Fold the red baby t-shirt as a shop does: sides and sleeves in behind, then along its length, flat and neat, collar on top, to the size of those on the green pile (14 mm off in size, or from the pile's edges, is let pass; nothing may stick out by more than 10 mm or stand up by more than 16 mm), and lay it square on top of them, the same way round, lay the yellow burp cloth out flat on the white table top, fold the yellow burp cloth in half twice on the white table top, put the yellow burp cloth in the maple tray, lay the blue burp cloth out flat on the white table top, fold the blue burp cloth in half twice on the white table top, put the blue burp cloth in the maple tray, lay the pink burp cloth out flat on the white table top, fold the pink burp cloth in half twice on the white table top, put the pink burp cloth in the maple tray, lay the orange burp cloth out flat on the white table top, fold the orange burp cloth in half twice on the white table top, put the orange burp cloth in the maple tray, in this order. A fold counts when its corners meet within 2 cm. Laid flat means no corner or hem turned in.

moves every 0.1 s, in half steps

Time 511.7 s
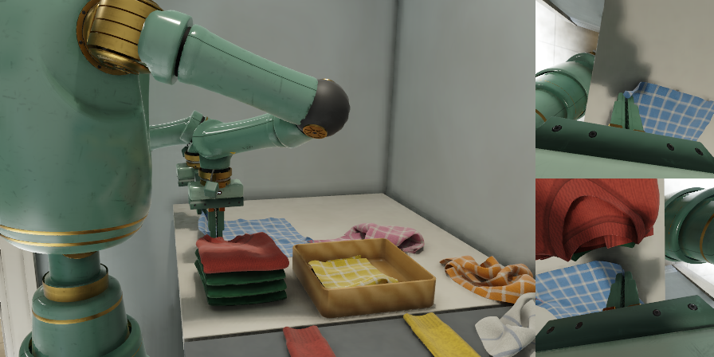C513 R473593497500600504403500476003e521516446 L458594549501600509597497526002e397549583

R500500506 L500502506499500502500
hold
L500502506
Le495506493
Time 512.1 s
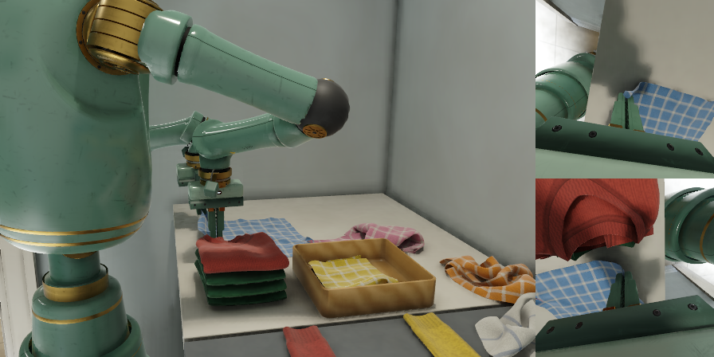C513 R473593497500600504403500476003e521516446 L458594549501600509597497526002e397549583

Le493512486
hold
Le495508490
hold
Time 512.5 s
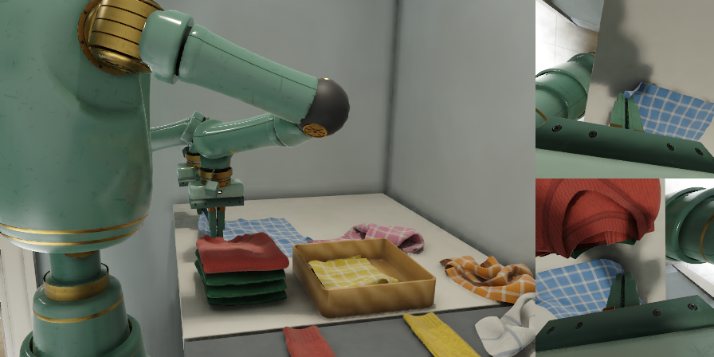C513 R473593498500600504403500476003e521516446 L458594549500600508597497526002e396551581

hold
hold
hold
R500498500 L500498500
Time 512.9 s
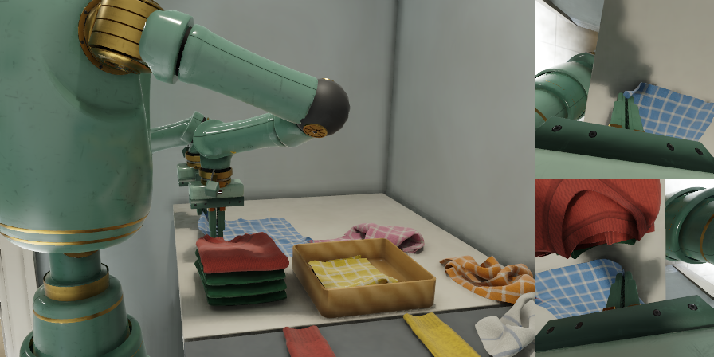C513 R473593498499600504403500476003e521516446 L458594550501600508597497526002e396551581

R509492502 L509490502504500498500
R520484504 L519482503507500495500
R529478506 L523478504507500495500
R532476509502498501500 L527476505508500494500
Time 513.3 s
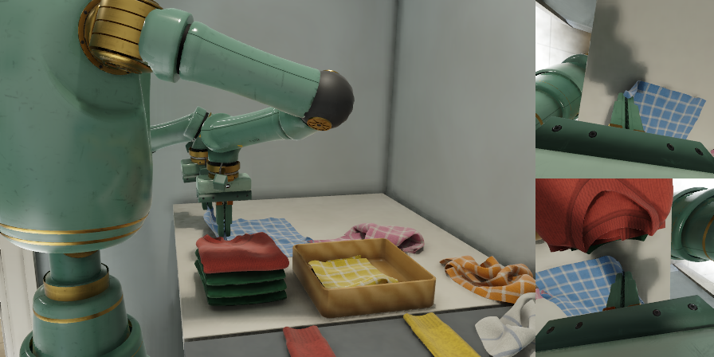C513 R477590499499600504403500476003e522513445 L461591550503599512597494525002e399550581

R535476508 L532474506509498492500
R539474507 L536472507508498494500
R542472509499500502500 L540470508505500494500
R546472510497500503500 L543468511504500493500
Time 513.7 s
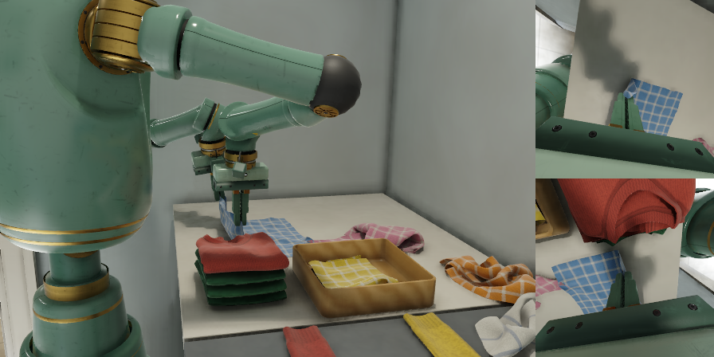C513 R487584501498600504403499475003e524507441 L471584552508598518596487526002e406547581

R549472513499500504500 L548468512503500490500
R552478513 L551472511502500491500e527492489
R552488513500500503500 L552482513501500490500
R552498510499500504500 L554494514499502489500
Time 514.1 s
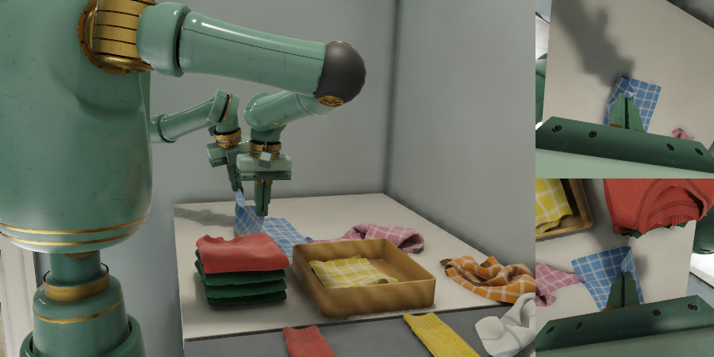C513 R498580504495600503403496475003e525503438 L482579555515597519595481525002e413545579

R553506511 L556506514499502489500
R556514514499500502500 L559514511496502489500
R555522512 L556522511495502488500
R551526511500500503500 L552526510495502488500
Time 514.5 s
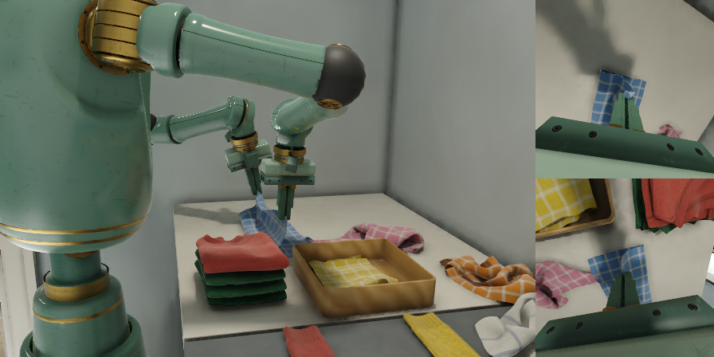C513 R511584506493600502403494475003e525504438 L495583557522596515594475525002e417544576

R545528509 L546528510495502488500
R540530508499500502500 L542530509495502490500
R536532507 L536532507492504494500
R532532506500500500500 L530534507493504496500
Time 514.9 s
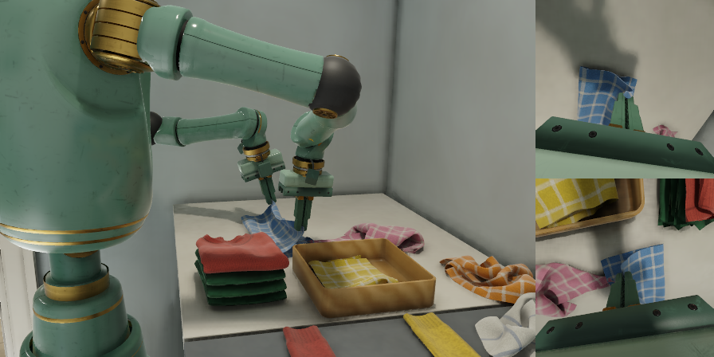C513 R520591508491600501404492475003e524508440 L504590559526596510593472524002e420543574

R526532506502500501500 L526534506491502498500
R520532507 L522534505493502499500
R515530504500500500500 L516532506493502499500
R512526505 L512526502493502499500
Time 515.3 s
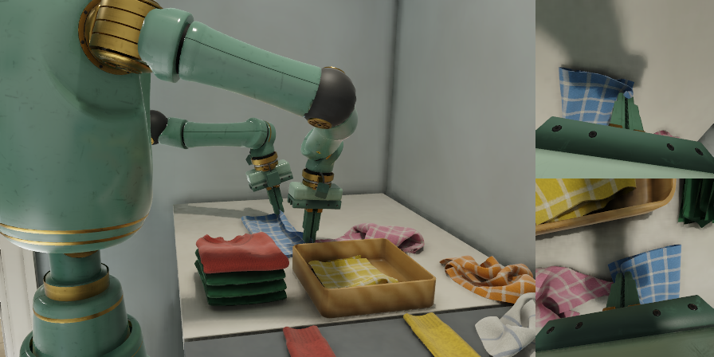C513 R524598509490599502404490475003e523512443 L509598560526596504593474525002e423542572

R506516502500500500500 L506514502
hold
L498500499
hold
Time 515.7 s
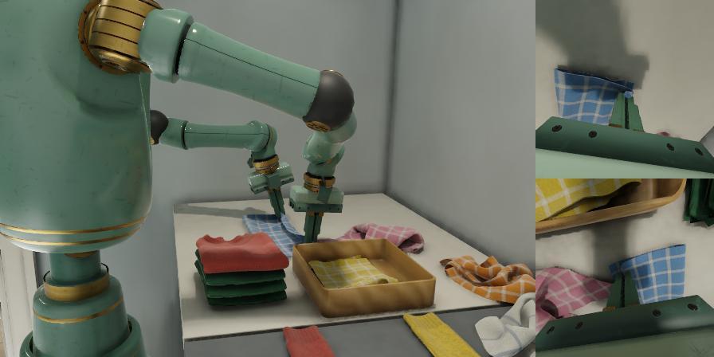C513 R525599510490599502404490475003e522513444 L509599560527596503593474525002e424541571

hold
hold
R501500498500500500504 L500500500500500500514
R503500500500500500507 L502500501500500500507
R504498501 L504500501
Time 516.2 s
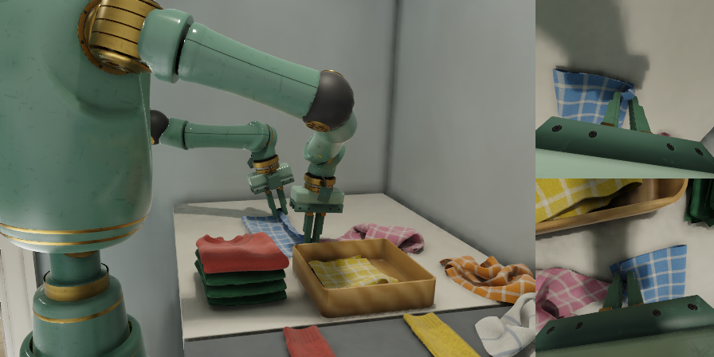C513 R525600509490599502404490475010e522513444 L509599561526596503593474525008e424541571

R504498501500500500506 L504500501500500500507
R507500501 L504498501
R507500501500500500507 L506498502500500500508
R506500502 L507500501
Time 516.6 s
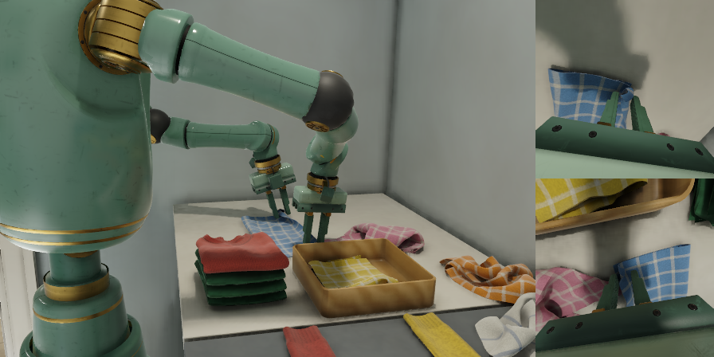C513 R527600510490599502404490475023e522513444 L511599561526596503593474525022e425541571

R506500502500500500507 L507500501501500498508
R507500501 L507500504
R509498502 L507498504500500500500
R507498504 L509498502
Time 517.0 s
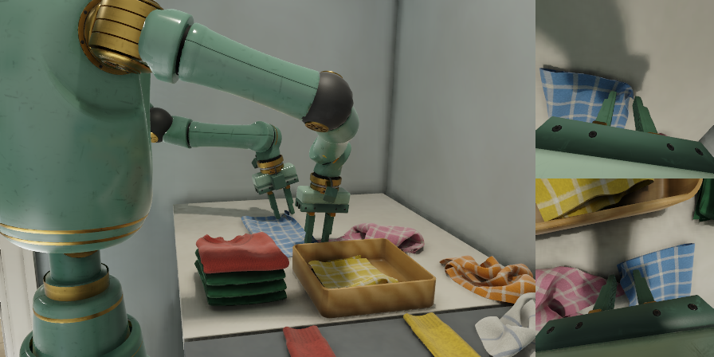C513 R528600510489599502404490475030e522514445 L513599562527596503593474525030e427540570

R509498505 L510500503
R510498503 L510498503
R512500502 L510498503
R512498502 L509498502
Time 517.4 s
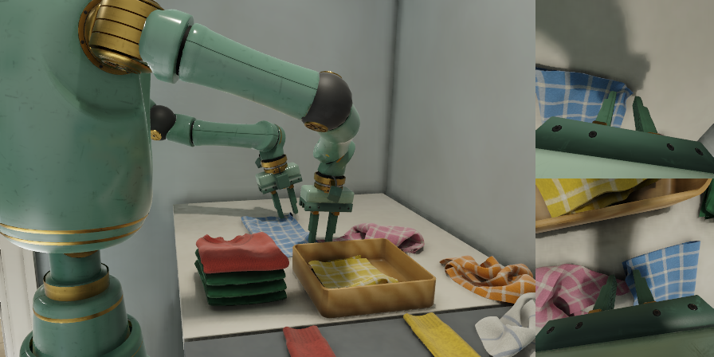C513 R531600511489599502404490475030e522514446 L515599562526596503593474525030e429538569

R510498501 L510496501
R512494502 L512492502
R510490503 L512488502
R510484503 L510484503
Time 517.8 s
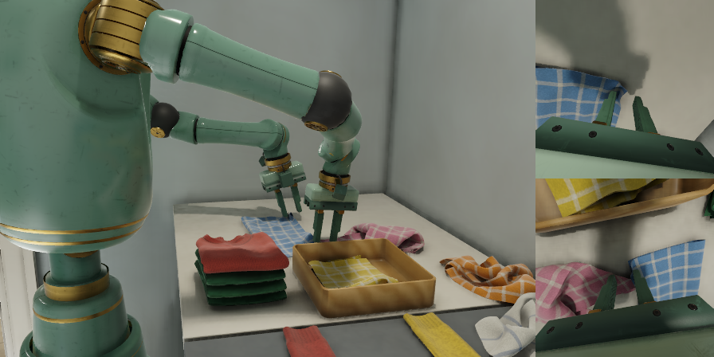C513 R533599512489599502404490475030e522513447 L517598563526596503593474525030e431536568

R509480502500498500500 L509480502
R506478502500494497500 L507480501
R502478501501488496500 L503482500501500498500
R498480499501478496500 L497482500504500498500
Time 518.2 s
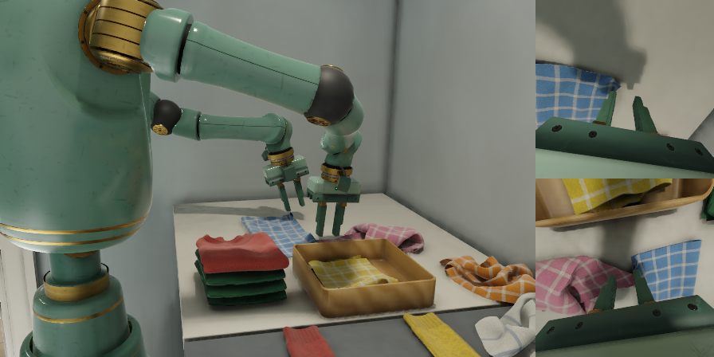C513 R535594512491600501405492470030e523511447 L519594563527596504593473524030e433534568

R498480499501472493504 L494484500505500497500
R496478499501470493500 L492486501505500497500
R493480499501470493500 L489488501505498497500
R491482498501472493500 L489488501
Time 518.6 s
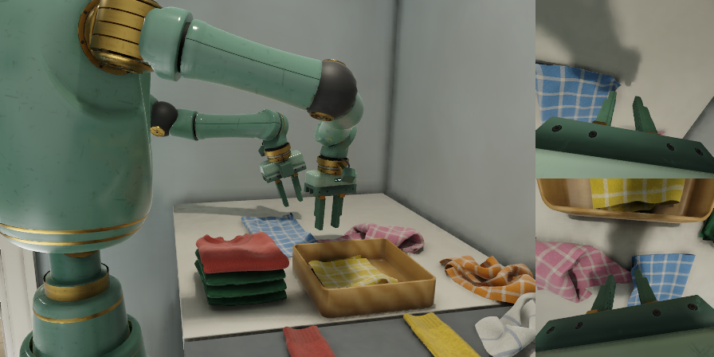C513 R534590512495600501412496452034e524509445 L518591563529595507592470524030e430536570

R491482495501474493500 L487488500504500498500
R493484496501474493500e505482497 L486490501505500497500
R490484499500476494500e504486498 L484492500
R488484498500478494500 L483492501504500498500
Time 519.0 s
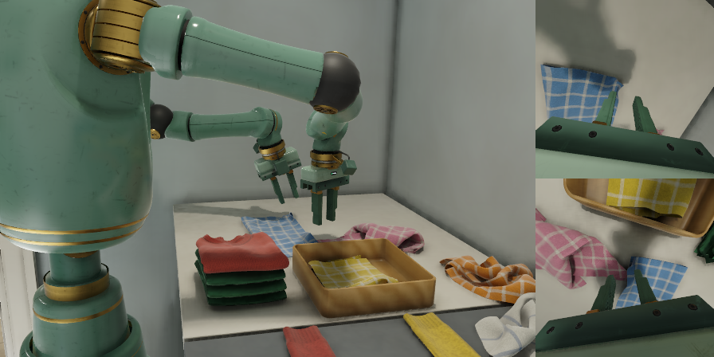C513 R532587511501600501424501435034e524506444 L515589564531594510592467523030e427538572

R490484497500480494504 L486492501
R490486497501482496500 L486494501503500500500
R488490498500486497500 L486494501501500498500
R493494499500492497500 L490496499501500498500
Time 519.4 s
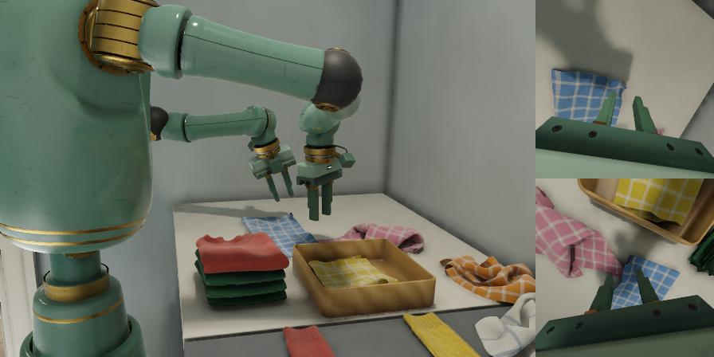C513 R530583511505600501435504424038e525505442 L511587564532594512591466522030e424540574

hold
hold
hold
L500498500
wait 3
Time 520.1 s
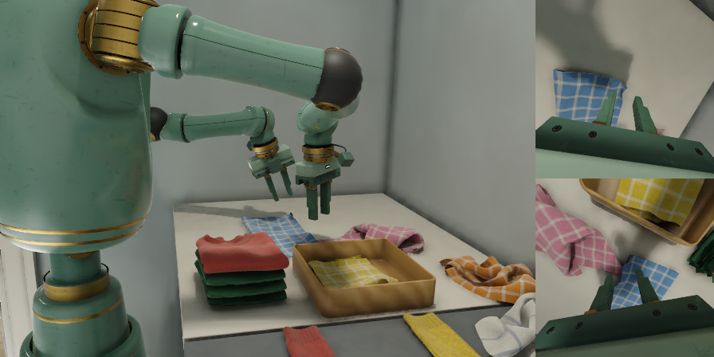C513 R530583511505600501436504423038e525505442 L511587564532594513591466522030e423540574

Le497512485
Le496524468
Le495528459
Le497526461
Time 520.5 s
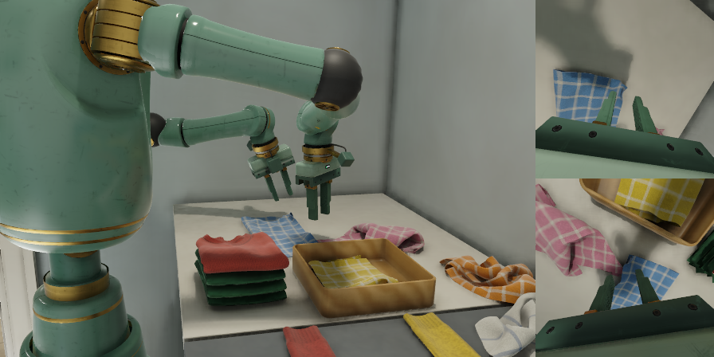C513 R530583511505600501436504423038e525505442 L511587564532594513591466522030e423544569

hold
hold
hold
R497498513500506503500 L494500500
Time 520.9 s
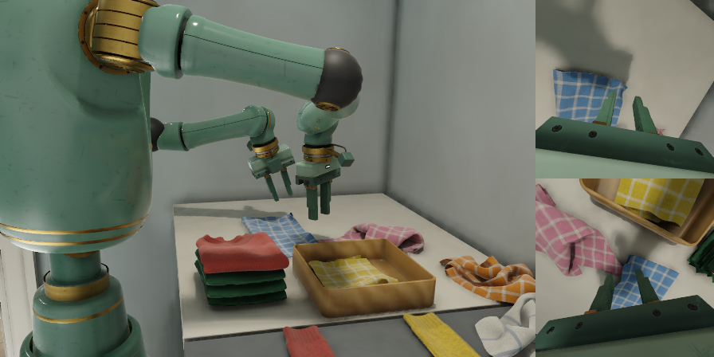C513 R530583511505600501436504423038e525505442 L511587564532594513591466522030e422546566

R494498526503512505500 L489500501502500501500
R493498536505516504500 L484500500
R489498541503520505496 L480498496502502501500e484514494
R487498544505524507500 L474498494503502503500
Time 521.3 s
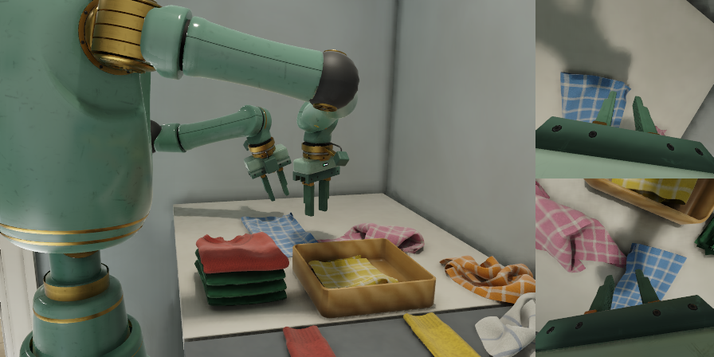C513 R528583517502600503429504430038e524506448 L509587564532594513591466522030e420548566

R487498547506526505500 L471498494
R486498551506526508500 L465500494503500503500
R486498554506528508496 L460500495504500501506
R487498552506528508500 L457500492503500503500
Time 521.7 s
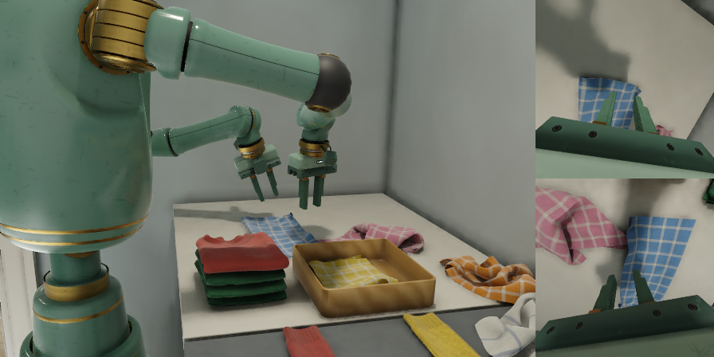C513 R525583530497600508414501448030e523507456 L500587563531594516592466520032e414551566

R486498554508528506500 L455500488
R486502554507522504500 L451502487502500501500
R485508552506516502500 L446502483
R485514552504512501500 L438502477
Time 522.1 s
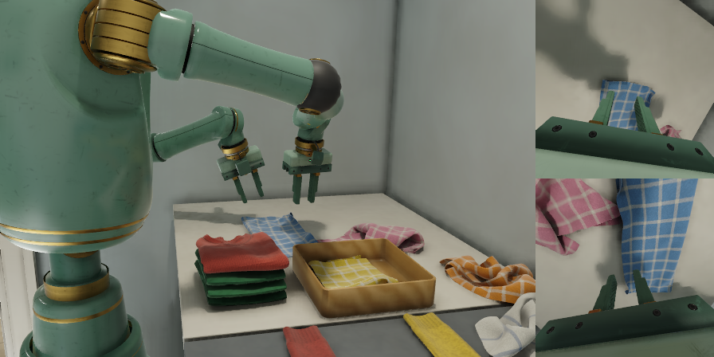C513 R522584542494599513407499464030e520509465 L489587560530594517592467520036e405556565

R487518549506512500500 L435502471500500503500
R487524547506512500500 L432502469
R487526544504510501500 L433502467
R486526541504510501500 L438504468
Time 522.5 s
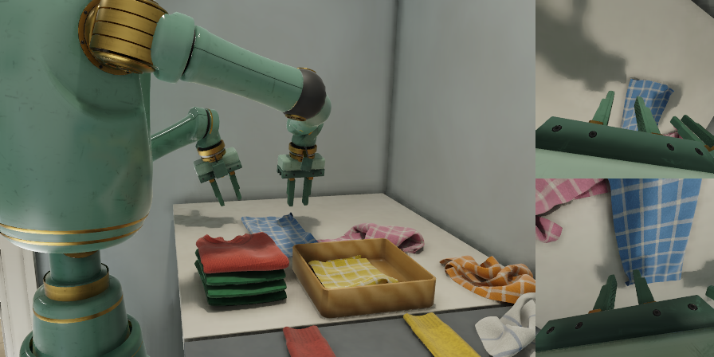C513 R519589552495599516404499472030e514513475 L475587553530594517592467520036e393561562

R487526537506510500496 L442506469
R490524531506508500500 L448506472
R492520525503506500500 L455504475
R496512515 L473502485
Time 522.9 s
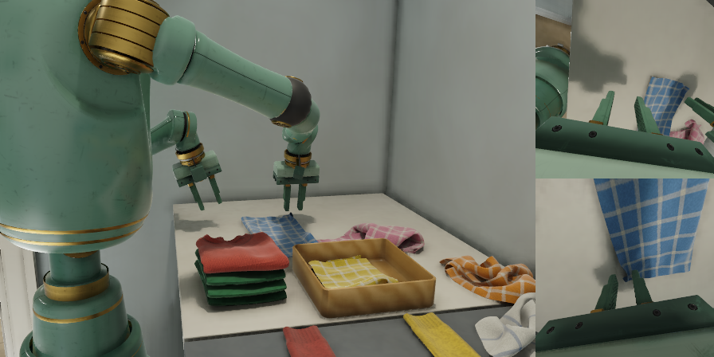C513 R517594559495598519402500478026e508517481 L463588547529594517592467520036e383563559

hold
hold
hold
hold
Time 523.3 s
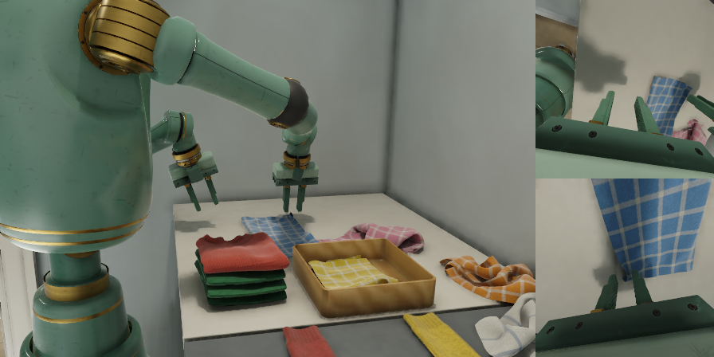C513 R517595560496598519402500479026e508518482 L462589547529594517593468520036e383564559

hold
R500502503
R500508506
R499512510
R498512512
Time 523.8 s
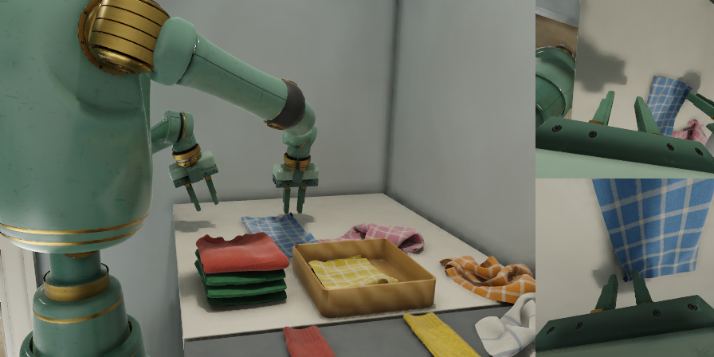C513 R517597561495598519402500479026e506519484 L462589547529594517593468520036e383564559

R499514507501500498500
R499518504
R499516502
R499512502500502500494
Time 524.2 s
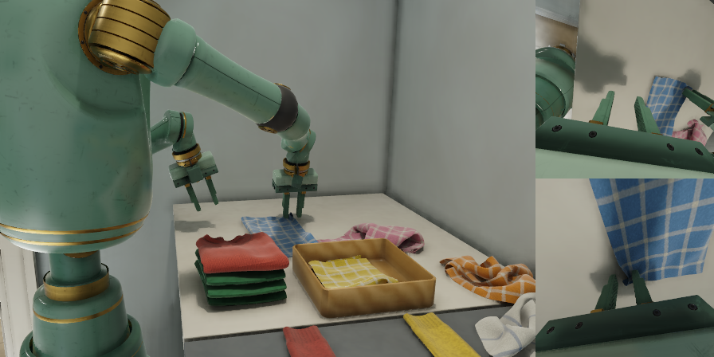C513 R517601563496598520402500479026e503521486 L462589547529594517593468520036e383564559

R497506500
R493502499500500500494
R494500498
R494498498500500500495
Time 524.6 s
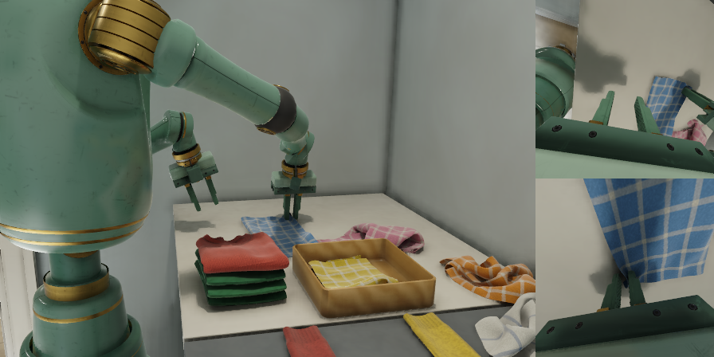C513 R516601563496598520402500479014e503521486 L462589547529594517593468520036e383564559

R494498498
R496498499500500500495
R496498499
R496500499
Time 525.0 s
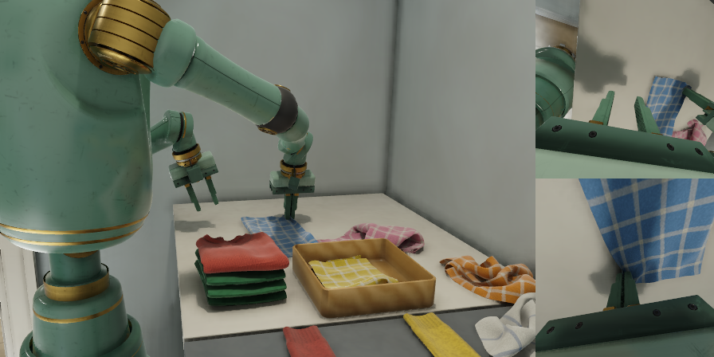C513 R515601562496598520402500479002e503521486 L462589547529594517593468520036e383564559

hold
hold
R498498499
hold
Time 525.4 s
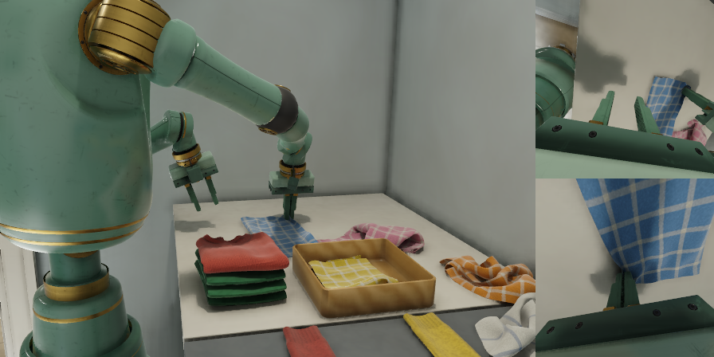C513 R515601562496598520402500479002e503521486 L462589547529594517593468520036e383564559

hold
R491488498e511486496
R484474497
R478466495
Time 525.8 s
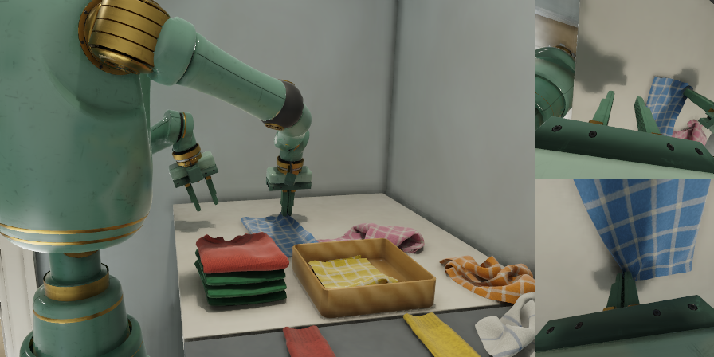C513 R513599562496598520402501479002e506519484 L462589547529594517593468520036e383564559

R472464492
R470462493
R468460494497498500500
R465464494
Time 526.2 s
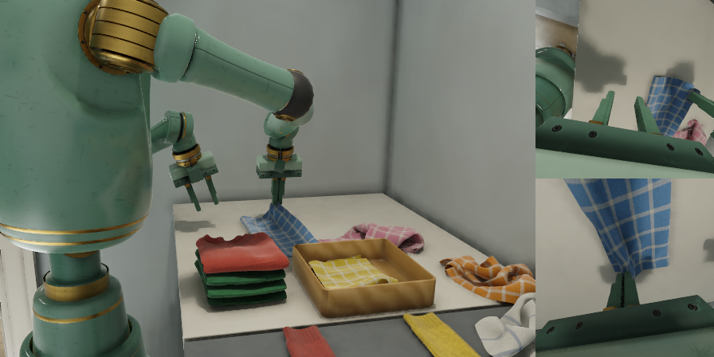C513 R507590561496598519402501479002e510514481 L462589547529594517593468520036e383564559

R468468494497500500500
R471472494496500499500
R474478496
R483488499
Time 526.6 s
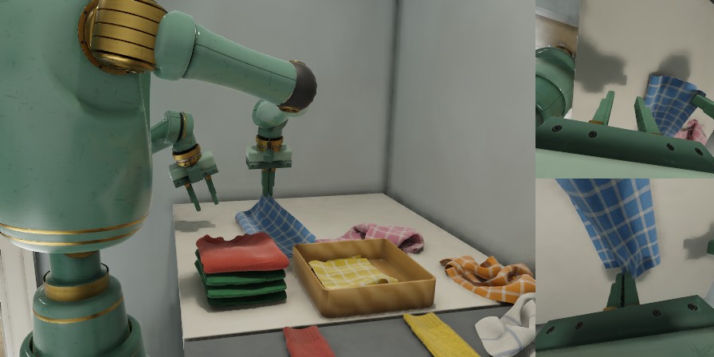C513 R500584560497598517402501479002e511510481 L462589547529594517593468520036e383564559

hold
hold
hold
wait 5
R507506501
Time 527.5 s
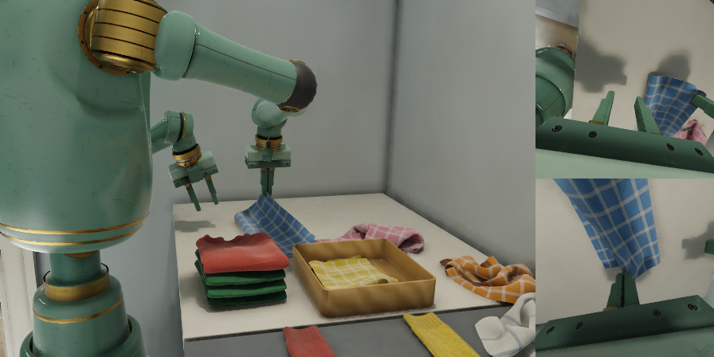C513 R500584560497598517402501479002e511510481 L462589547529594517593468520036e383564559

R516514503
R522520505
R523526507
R520532507
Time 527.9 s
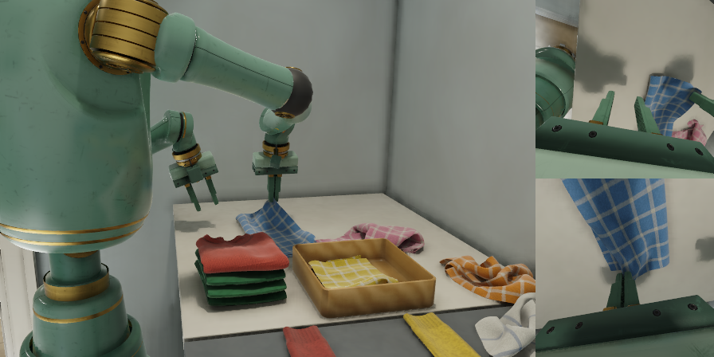C513 R504589561497599517402500479002e510513482 L462589547529594517593468520036e383564559

R517534504
R516534503
R513532503
R509530502
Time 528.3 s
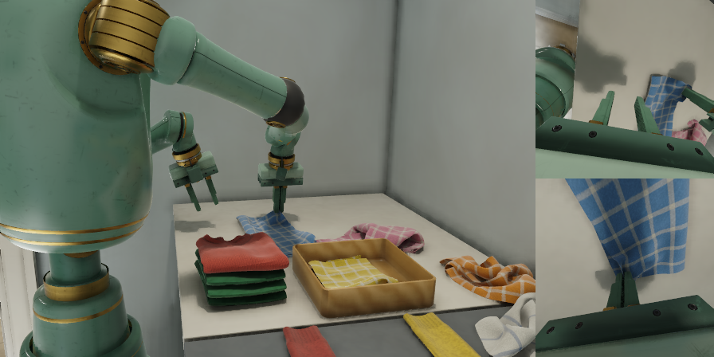C513 R508596562497599517402500479002e506517484 L462589547529594517593468520036e383564559

R507524501
R503514500
hold
hold
hold
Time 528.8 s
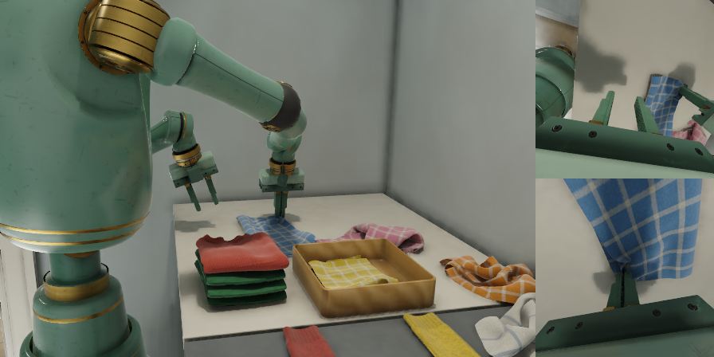C513 R509600562497598517402501479002e504520485 L462589547529594517593468520036e383564559

R515498504
R526496509500500500528
R532494511
R532490509500500500500
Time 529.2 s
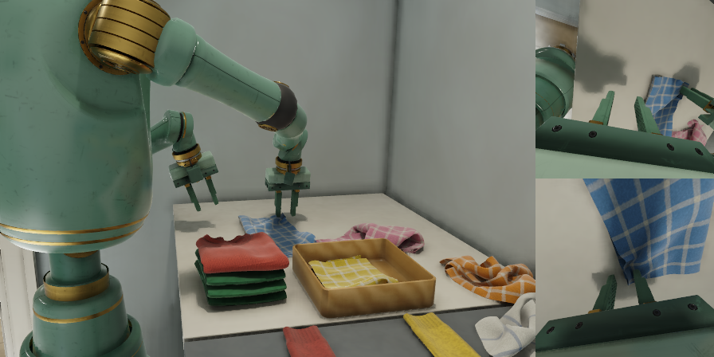C513 R514599563497598517402500479030e502519488 L462589547529594517593468520036e383564559

R523480507
R513470506
R503474503500494497500
R497484500498486496500
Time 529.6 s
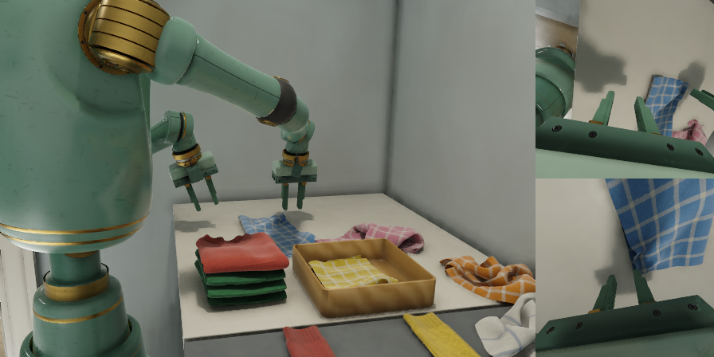C513 R517594565497599517403501477030e503517489 L462589547529594517593468520036e383564559

R496490499497482497500
R494488500497478497500
R492486501498476496500e504486501
R490486499498476496504
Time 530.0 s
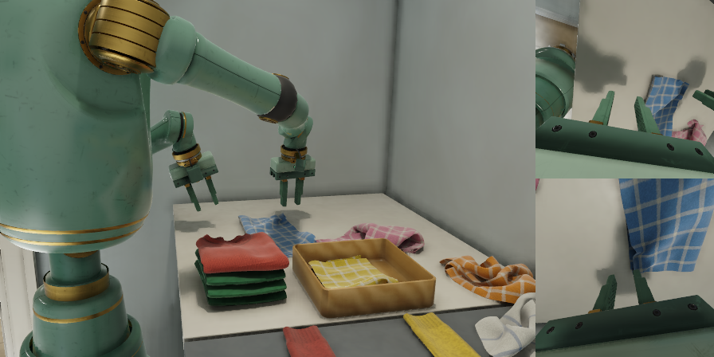C513 R516592565497599515408503461030e503515489 L462589547529594517593468520036e383564559

R490486499497474495500
R490486499497472495500
R489486501497470495500
R490488499497470495500
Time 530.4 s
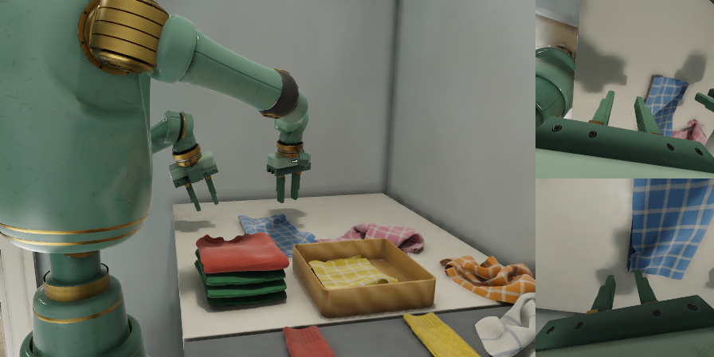C513 R514589565498599512418505442034e504514490 L462589547529594517593468520036e383564559

R489488501497468495500
R487490500497466495500
R486492498497466495500
R487494500497466495504
